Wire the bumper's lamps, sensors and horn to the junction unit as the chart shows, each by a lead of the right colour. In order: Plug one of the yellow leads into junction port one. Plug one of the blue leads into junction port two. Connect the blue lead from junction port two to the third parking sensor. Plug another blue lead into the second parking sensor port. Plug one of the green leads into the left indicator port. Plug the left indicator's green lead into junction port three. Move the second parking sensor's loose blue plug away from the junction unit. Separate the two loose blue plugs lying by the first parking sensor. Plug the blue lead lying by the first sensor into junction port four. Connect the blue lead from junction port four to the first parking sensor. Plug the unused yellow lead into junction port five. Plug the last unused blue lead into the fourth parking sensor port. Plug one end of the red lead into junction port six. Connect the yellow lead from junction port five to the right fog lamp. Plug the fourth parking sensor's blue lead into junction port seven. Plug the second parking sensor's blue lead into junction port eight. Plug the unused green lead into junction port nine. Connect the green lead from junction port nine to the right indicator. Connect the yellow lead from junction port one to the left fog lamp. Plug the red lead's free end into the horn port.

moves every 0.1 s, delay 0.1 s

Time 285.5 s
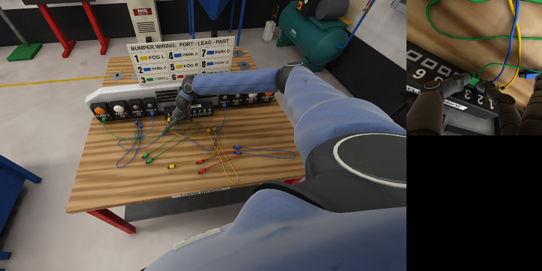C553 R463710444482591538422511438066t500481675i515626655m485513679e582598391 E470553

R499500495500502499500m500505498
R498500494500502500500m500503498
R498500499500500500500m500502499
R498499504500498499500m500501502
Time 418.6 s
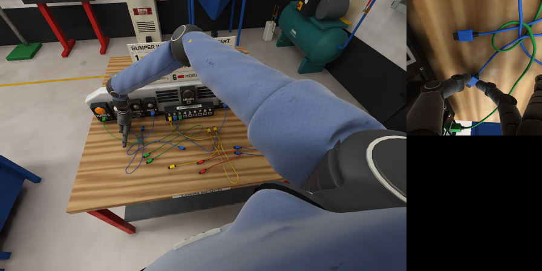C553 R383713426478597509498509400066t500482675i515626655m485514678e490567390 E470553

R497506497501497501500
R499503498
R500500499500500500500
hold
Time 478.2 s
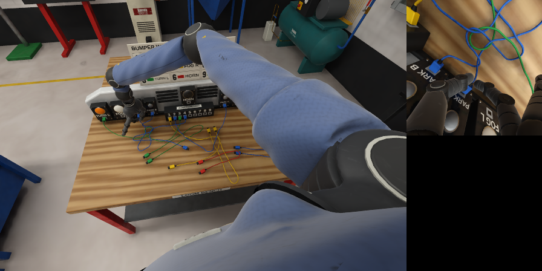C553 R402704436496597523435515425058t500488677i515626655m485510678e499568394 E470553

R496497507t500501499
R496497511t500500499
R497497510t500497500m500499499
Rt500494502m500498498
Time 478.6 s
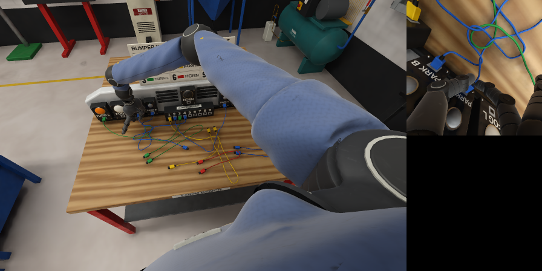C553 R401704439497597522435515425055t500492675i515626655m485512679e497568394 E470553

Rt500490504m500496497
Rt500487506m500494497
R497497503t500484507m500493498
R498497497t500484506m500492498
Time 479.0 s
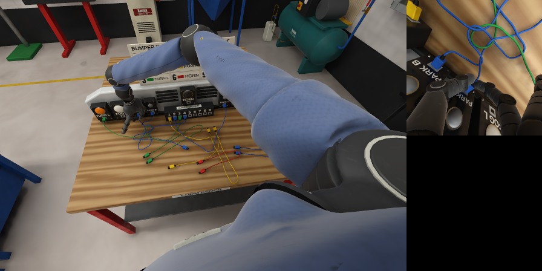C553 R401704439497597522435515425056t500490676i515626655m485511677e497568394 E470553

R500496491t500483506m500493500
R504487489t500488504m500496501
R510478488t500503499m500501502
R527480489500501501500t500511496m500504501e528485512
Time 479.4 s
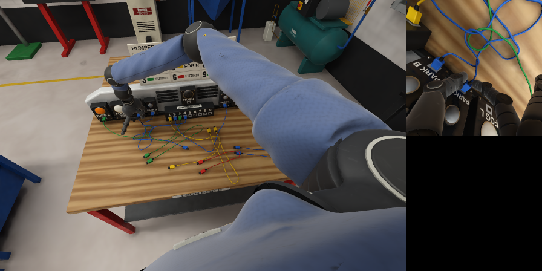C553 R402700435496597523435515425069t500474682i515626655m485505678e500567394 E470553

R544492490500502501500t500512495
R557501492500503501500t500508497m500504500
R561505492499503501500
R562507492499503501500e558500510
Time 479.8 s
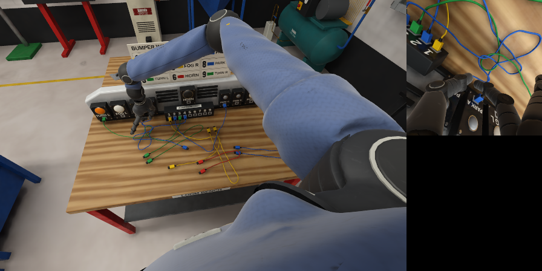C553 R421698433495597524432515428059t500486677i515626655m485510679e517561401 E470553

R562507492499503501500e556499507
R562506492499503500500
R562506491499503500500
R562506491499503501500
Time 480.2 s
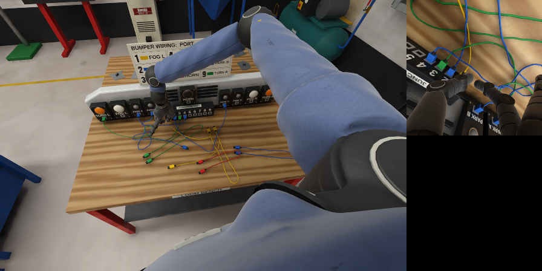C553 R448701429495597523429513431059t500487677i515626655m485511679e543560404 E470553

R562506492500503501500e558500496
R562506492500503501500e556498494
R562505492500503501500
R562506492499503501500
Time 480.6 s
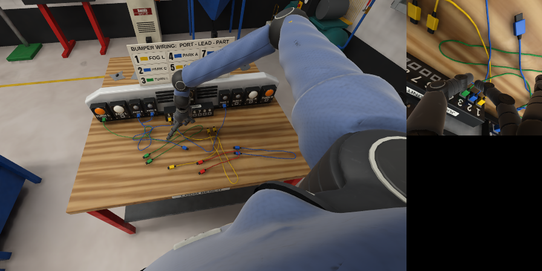C553 R474704427494597524426512434059t500487677i515626655m485511679e567560402 E470553

R562505492499503501500
R559506492500503501500e553499484
R554505493
R542503494500502500500
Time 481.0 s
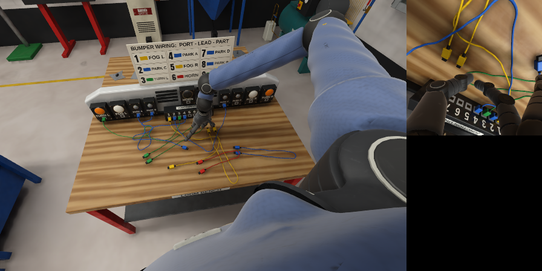C553 R500707424493597524423510437059t500487677i515626655m485511679e592560396 E470553

R530502495
R514500498
R504499498
hold
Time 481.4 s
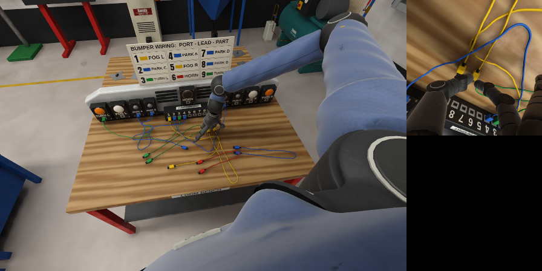C553 R510708423494597524422510438059t500487677i515626655m485511679e604560392 E470553

hold
Rt500489500m500508499
hold
Rm500509499
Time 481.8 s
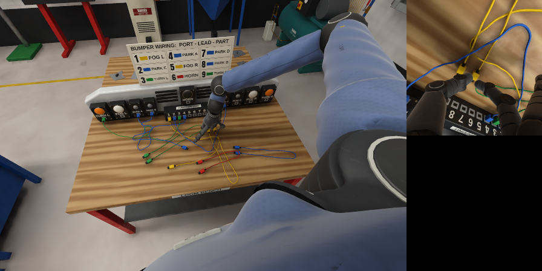C553 R510708423494597523422510438065t500483677i515626655m485514678e605560392 E470553

Rm500507500
hold
hold
hold
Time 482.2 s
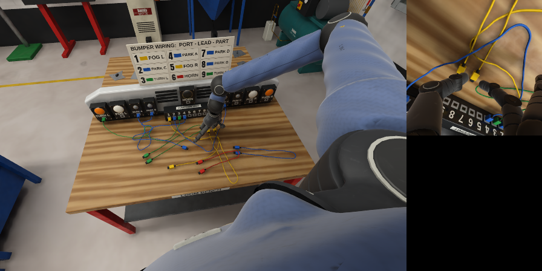C553 R510708423494597523422510438075t500477677i515626655m485522678e604560392 E470553

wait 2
R499506494500499501500
R498514490
R498517492500499500500
R497513499
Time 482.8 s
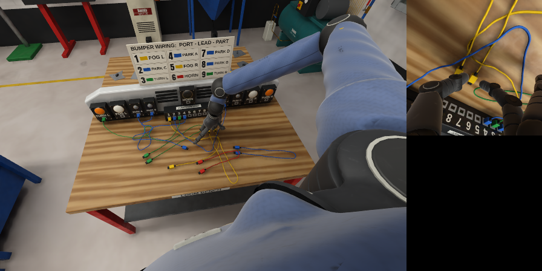C553 R510711421493597523422509438075t500477677i515626655m485522678e604562392 E470553

R497508504
R498503507e496501502
Re496498502
hold
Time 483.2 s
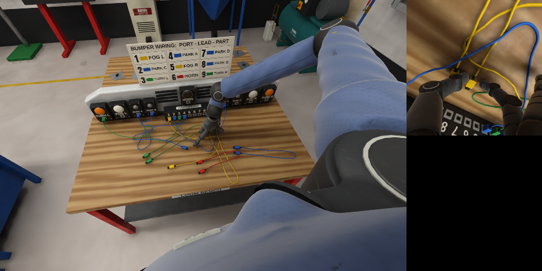C553 R509716422493597523423509437075t500477677i515626655m485522678e602564393 E470553

R500499499
hold
hold
Rt500499499
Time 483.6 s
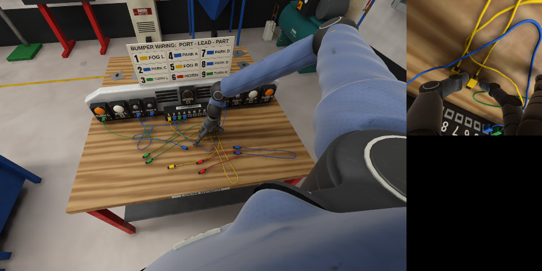C553 R509716423493597523423509437075t500477677i515626655m485522678e601563393 E470553

Rt500507499m500492500
Rt500512499
Rt500508500m500491500
Rm500495500
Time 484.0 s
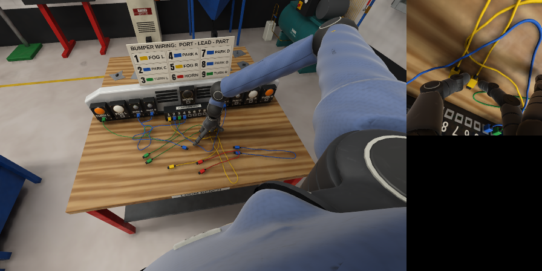C553 R509716423493597523423509437067t500482676i515626655m485518678e601563393 E470553

Rt500502500m500493499
Rt500503500m500490498
Rt500504499m500489497
Rm500488496
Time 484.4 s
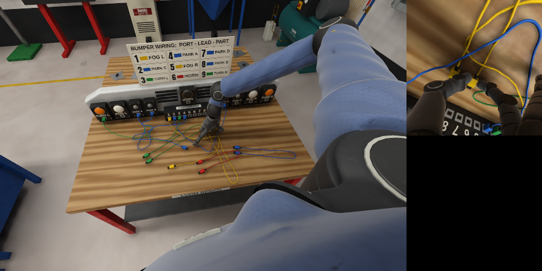C553 R509716423493597523423509437065t500483677i515626655m485516679e601563393 E470553

Rt500505498m500487494
Rt500506497m500488495
Rm500490495
hold
